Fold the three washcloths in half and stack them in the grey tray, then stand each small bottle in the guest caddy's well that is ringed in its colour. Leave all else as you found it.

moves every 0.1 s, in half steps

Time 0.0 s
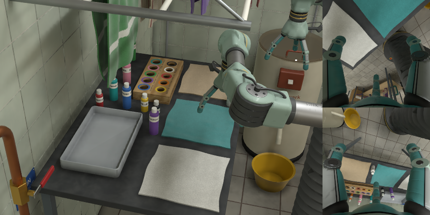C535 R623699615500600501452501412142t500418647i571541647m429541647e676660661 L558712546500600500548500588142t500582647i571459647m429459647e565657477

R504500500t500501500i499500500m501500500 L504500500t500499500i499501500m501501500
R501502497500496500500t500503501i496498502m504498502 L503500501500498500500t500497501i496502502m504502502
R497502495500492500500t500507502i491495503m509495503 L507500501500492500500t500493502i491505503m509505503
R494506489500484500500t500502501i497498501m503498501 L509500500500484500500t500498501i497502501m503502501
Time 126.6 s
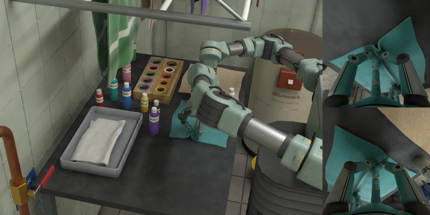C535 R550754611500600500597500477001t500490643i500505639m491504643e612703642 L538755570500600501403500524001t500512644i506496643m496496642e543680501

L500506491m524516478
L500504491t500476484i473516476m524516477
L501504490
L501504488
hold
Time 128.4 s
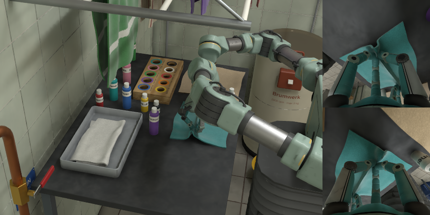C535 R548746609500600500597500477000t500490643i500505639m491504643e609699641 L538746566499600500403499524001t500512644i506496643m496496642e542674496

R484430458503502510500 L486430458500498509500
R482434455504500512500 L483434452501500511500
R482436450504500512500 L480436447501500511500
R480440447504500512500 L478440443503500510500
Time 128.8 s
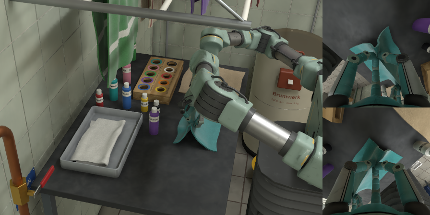C535 R545736602494600502597506477000t500490643i500504639m491504643e604694639 L535736559494600501403494524001t500512644i506496643m496496642e541665489

R478444443504500512500 L475444441503500510500
R475448441502500512500 L474450439502500512500t500476484
R471454438503500514500 L470452437503500514500
R468456438504502516500 L469456435502500517500
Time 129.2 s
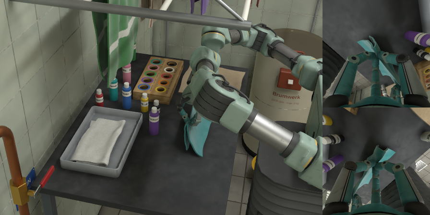C535 R541728593488599504597513477000t500490643i500504639m491503643e598691636 L531728551488599502404487524001t500512644i506496643m496496642e540658479

R468460438504502516500 L467460434504498516500
R466462437504500516500t500523485 L467464434504498516500
R465466435502500517500 L464466433504500516500
R462468434503500519500 L464468433502500517500
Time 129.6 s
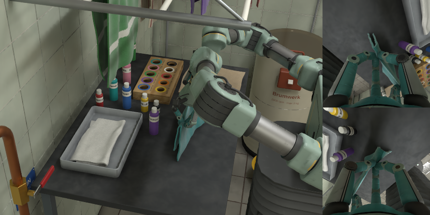C535 R535723584479598506595521477000t500490643i500504639m491504643e590688631 L525723541479598505405479523001t500512644i506496643m496496642e539653468

R462470434503500519500i481485482 L463470431503500519500
R462472434505500518500m529485475e451478456 L463474431503500519500
R461476432505500518500e453478455 L460476431505500518500
R458480434505502518500 L457478433505500518500
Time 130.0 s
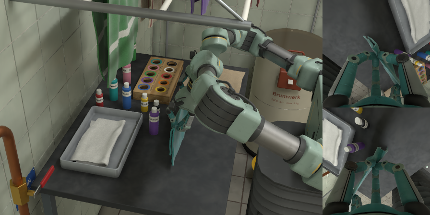C535 R529719574470595508593531478000t500490643i500504639m491503643e583685624 L519718531470595507408469523001t500512644i506496643m496496642e539650457

R454482436504500520500 L455480433503500519500
R451484440504500520500e459482454 L451482438504500520500
R449484444504500520500e461480453 L448486442504500520500
R445486448504500520500e467472456 L443486445504498520500
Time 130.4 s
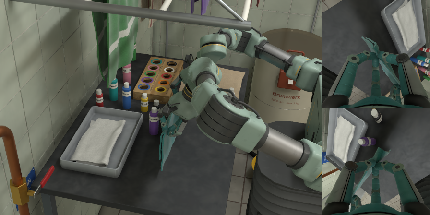C535 R521717564461591510589541479000t500490644i500504639m491503643e576682617 L511716521460591509411459522001t500512644i506496643m496496642e540649447

R441486450505500522500e469472455 L440488448504498520500
R438488456505500522500e473472458 L436490453505500522500
R434490463506502524500e474480460 L435490460505500522500
R433492473505502527500e479484466 L433492468507500526500
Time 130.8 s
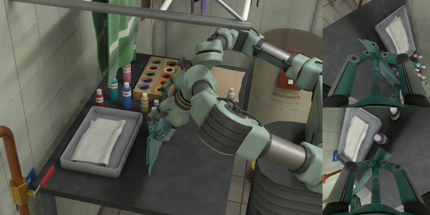C535 R511715557451586513584551480000t500490644i500504639m491503643e572677610 L501714514450586511417449521001t500512644i506496643m496496642e540650439

R430492481506500528500e485484472 L431494478506500528500
R429494491507500530500e489486479 L428494489507500530500
R428494501507500530500e492482481 L426494497507500530500
R427494508506500531500e494484485 L425496504507500530500
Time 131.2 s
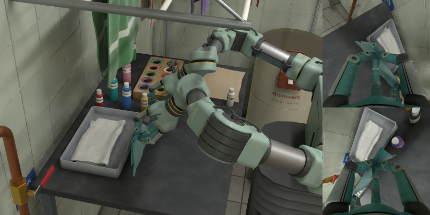C535 R499715555439577516575564483000t500490644i500504639m491503643e570674606 L489713512438577514425436519001t500512644i506496642m496496642e539652436

R426496515506500531500e497488490 L425498513507500530500
R429498525507500530500e497496495 L427500521506500528500
R431500533506500528500e499500498 L431502528506500528500
R435504540505500527500e498508501 L433506536506500528500
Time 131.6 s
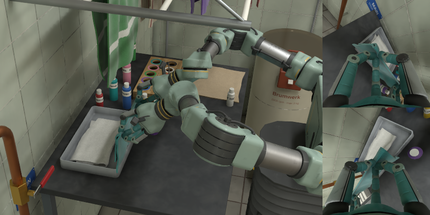C535 R487715558427566518564575485000t500490644i500504639m491503643e569672605 L477713515427566517436425516001t500513644i506497642m496497642e537657438

R437506543505500527500e498520505 L435510540505500527500
R438510545505500527500e498530508 L437510543505500527500
R439512547506500524500e495542507 L439514542506500524500
R436512546506500524500e492538502 L436514541506500524500
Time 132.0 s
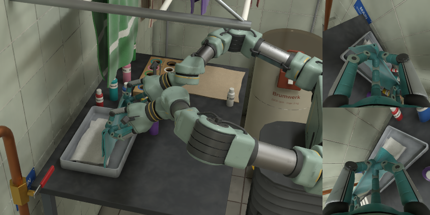C535 R477716564419555520554583488000t500490644i500504639m491503643e569675606 L467715521419555519447417514001t500513644i506497642m496497641e534663445

R435510544505500522500e494520497 L435514540505500522500
R434510542503500519500e489516488 L433510536505500518500
R435508540503500514500 L432508534503500514500
R433506536502500512500 L431506533504500512500
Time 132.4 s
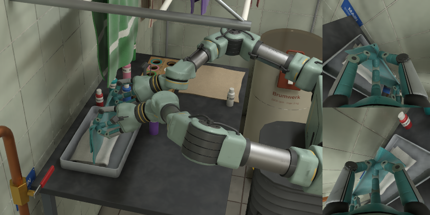C535 R466718571414546521545589490000t500490644i500504639m491503643e568678605 L456717528414547520455411512001t500513645i506497642m496497641e531670452

R432504534503500510500 L429508529503500510500
R430506534503502510500 L428508527503500510500
R429504532503502510500 L427506526503500510500
R431504528 L430504522503498510500
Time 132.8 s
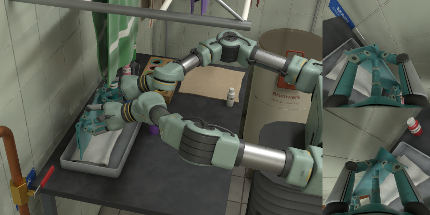C535 R454720575412542522541591491000t500490644i500504639m491503643e565684601 L444718533412542521459409511001t500513645i506497642m496497641e530677460

R436502525502500508500 L436504521503498510500
R450500520502500508500 L449502514
R463500516 L462500509501500506500
R480498509i481485482
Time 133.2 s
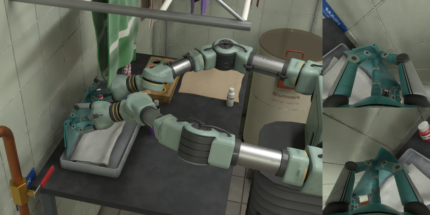C535 R445721579410539522538592492000t500490644i500504639m491503643e562688596 L435719536410539521463408510001t500513645i506497642m496497641e530683467

L491498500
hold
hold
hold
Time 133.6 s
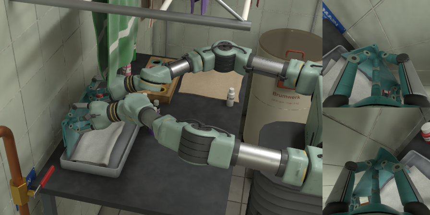C535 R444720579410538522537593492000t500490644i500504639m490503643e561689595 L434719536410538521464407510001t500513645i506497642m496497641e530684469

hold
hold
hold
hold
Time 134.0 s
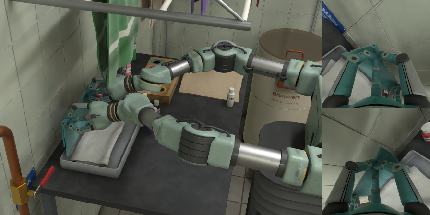C535 R444720579410538522537593492000t500490644i500504639m490503643e561689595 L433719536410538521464407510001t500513645i506497642m496497641e530684469

hold
R504498503 L503500496
R505502502497502499500 L504504498
R509508500 L509512500501500497500
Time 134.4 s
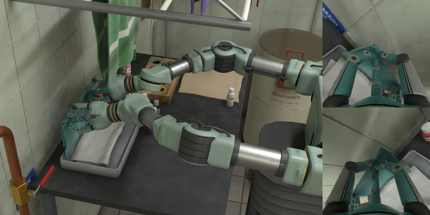C535 R444721579410538522537593492000t500490644i500504639m490503643e561689595 L433720536410538521464407510001t500513645i506497642m496497641e530685469

R514512497495502496500 L513518500502500495500
R520516496496500493500 L520522498500500491500
R527516495497500490500e503492505 L523522497498500488500m524515478
R530514493496500488500 L529518495497500486500
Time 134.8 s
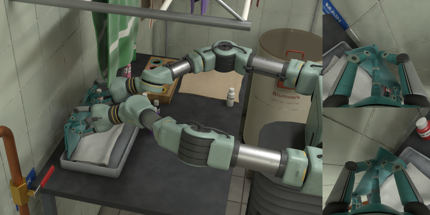C535 R446724579411541522540591490000t500490644i500504639m491503643e562689596 L436724536411541521460409510000t500513645i506497642m496497641e530685468

R532512492495500487500 L533514494497500486500e499488498
R535512493496500484500 L536512492497500486500
R536510492497500486500 L535512490497500486500
R535512490497500486500i481485481 L535512488497500486500
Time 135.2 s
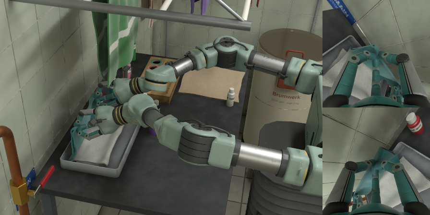C535 R451726578415548521547588488000t500491644i500504639m491503643e563686598 L441726535415548521453412511001t500513645i506497642m496497641e530682466

R534516491496500484500 L535514488496500484500
R530516493495500482500 L533516489495500482500
R530518493496500480500 L530520493496500480500
R528520494496500480500 L527520492496498480500
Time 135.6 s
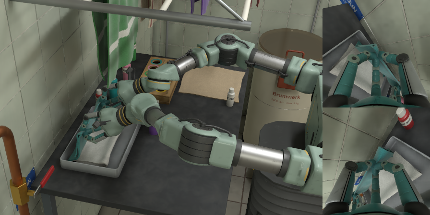C535 R456729576420556519554583486000t500491643i500504639m491503643e564685600 L446730534420556519445417513001t500513644i506497642m496497641e530680464

R528522494496500480500 L527522492496500480500
R527522492494500481500t500523485m530485475 L527522492494500481500
R526522493494500481500 L527522492496500480500
R526522493495500478500 L526522493496500480500
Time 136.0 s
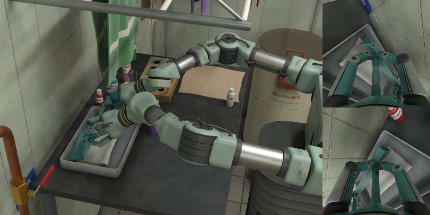C535 R460734575426565518563576484000t500491643i500504640m491503644e564684600 L450734533426565518436424515001t500513644i506497642m496497642e530680464

R526524493495500478500 L526522493495500478500
R526524493494500476500 L526524493494500476500
R526524493494500476500 L526524493494500476500
R524524494494500476500 L526526493494500476500
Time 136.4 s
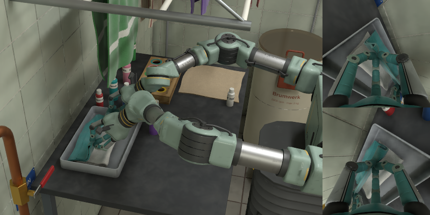C535 R464738574435574515572567482000t500491643i500504640m491503644e564684599 L454738532435575516427433517001t500512644i506496642m496496642e530680464

R524526494494500476500i480484480 L524526494494500476500
R524526494494500476500 L524526494494500476500
R524526494494500476500 L524526494494500476500
R522524495495500478500 L522524495495500478500
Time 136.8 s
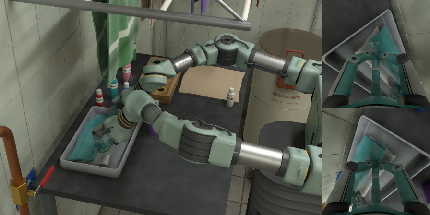C535 R468743573445583513580556480000t500492643i500504640m491503644e563684597 L457743531446583513419444519001t500512644i506496642m496496642e530682467

R519522494496500480500 L522522495496500480500t500475484
R518516495496500484500 L518518495498500483500
R514512497498500488500 L513512495498500488500
R510506497498500492500 L510506497498500492500
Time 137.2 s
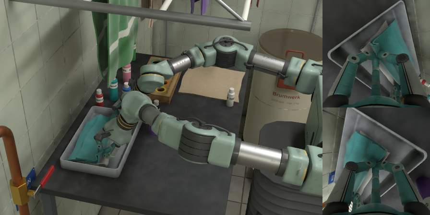C535 R470747573454588511585547479000t500492643i500504640m491503644e562685595 L460747531454588511414453520001t500512644i506496643m496496642e530683468

hold
hold
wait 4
R504496500
hold
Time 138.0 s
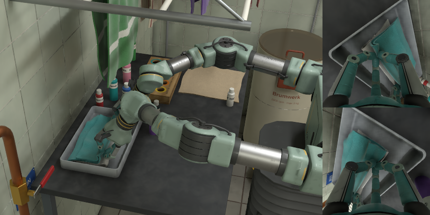C535 R471747573456589510586546478000t500492643i500504640m491503644e561685595 L461747531456589511413455521001t500512644i506496643m496496642e530683469

hold
hold
R504496500501500497500 L505498497501500497500
R506496499499500494500 L507498496499500494500
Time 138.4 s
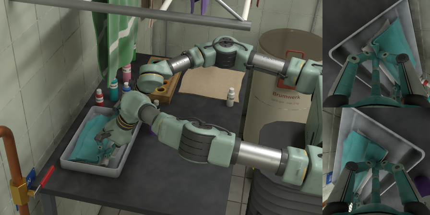C535 R471747573456589510587545478000t500492643i500504640m491503644e561685595 L461747531456589511413455521001t500512644i506496643m496496642e530683469

R510496497499500489500 L511498494497500490500
R512498496498500488500 L513496495496500488500
R514498497497500486500 L513496495497500486500
R514498497497500486500m531484474 L514496497497500486500
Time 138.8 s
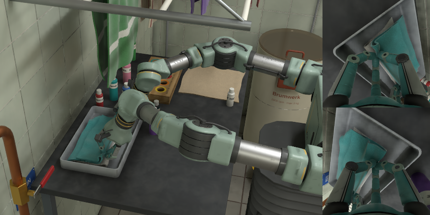C535 R473748572462592509590539478000t500492643i500505640m491503644e561685593 L462747530462592509410461521001t500512644i506496643m496496642e531683471

R512496498497500486500 L514496497497500486500
R512496496498500488500 L512498496498500488500
L510498497
Rt500523485 L508498498
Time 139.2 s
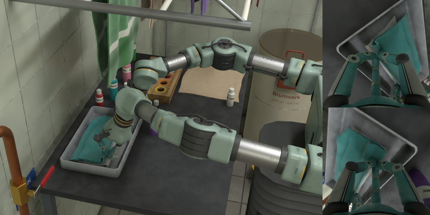C535 R474747572468594508592533478000t500492643i500504640m491503644e560684591 L464748530468594508408467522001t500512644i506496643m496496642e531684474

hold
Rm531484473
Rt500523484
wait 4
L505496497
hold
hold
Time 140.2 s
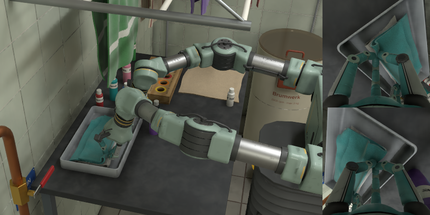C535 R474747572468595508592533478000t500492644i500505640m491503644e560684590 L464747530469595508408468522001t500512644i506496643m496496642e531684474

hold
R504498498500498500500m531484473 L504498498498500501500
Rt500516490i487488488m524488482 Lt500482490i481512485m517511486
Rt500500499i504499501m506498496 Lt500497498i498502498m500502499
Rt500488503i516506506m493506502 L503498496t500508502i510495503m487494504
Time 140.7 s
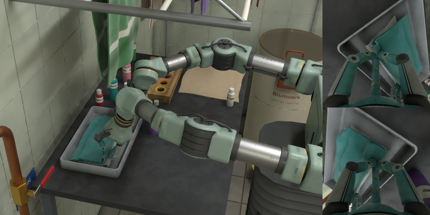C535 R474748572468595508592532478000t500491644i501505641m490504645e560684590 L464748530468595507408467522002t500513645i506496643m496496642e531684474

Rt500487503i519507506m491507502 Lt500509502i513493504m485493505
Rt500488503i516506505m490507503 Lt500509502i513493504m484493505
Rt500496501i507502502m495503501 Lt500504501i506497502m494497502
Lt500501500
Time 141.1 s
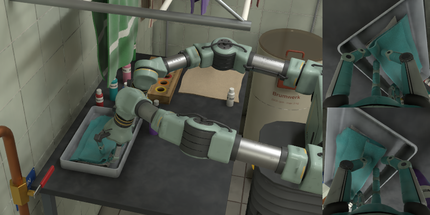C535 R474748572469595508592532478027t500478647i519511647m482510647e560684590 L464748529468595507408467522029t500522647i519489647m480489647e531684474

Lt500499500i499501500
hold
R506492499501500502500 L506492499501500502500i499500500
R508488498500500504500 L508486498502500504500m501500500
R512478498502500508500 L512476498501500506500
